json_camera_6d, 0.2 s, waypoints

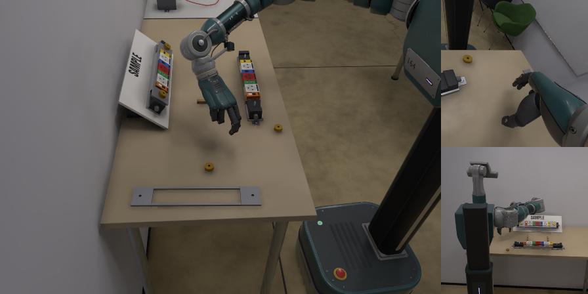R 9 -75 1023, -1 71 70, 62 55 -56, 76, tips 15 1 124, 24 92 125, 6 93 126, -10 41 66, -21 39 59. Base. Camera 744, 2 -71 -70
{"arm": {"position": [0.009, -0.075, 1.023], "rotation": [0.785, -0.427, 0.449, 0.620, 0.555, -0.555], "gripper": 0.076, "thumb": [0.015, 0.001, 0.124], "index": [0.024, 0.092, 0.125], "middle": [0.006, 0.093, 0.126], "ring": [-0.010, 0.041, 0.066], "little": [-0.021, 0.039, 0.059]}, "base": [0.000, 0.000, 0.000]}

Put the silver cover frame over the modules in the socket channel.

{"arm": {"position": [-0.010, -0.031, 0.977], "rotation": [0.888, -0.307, 0.341, 0.459, 0.623, -0.633], "gripper": 0.076, "thumb": [0.015, 0.001, 0.124], "index": [0.024, 0.093, 0.126], "middle": [0.006, 0.093, 0.126], "ring": [-0.010, 0.041, 0.065], "little": [-0.021, 0.039, 0.060]}, "base": [0.000, 0.000, 0.000]}
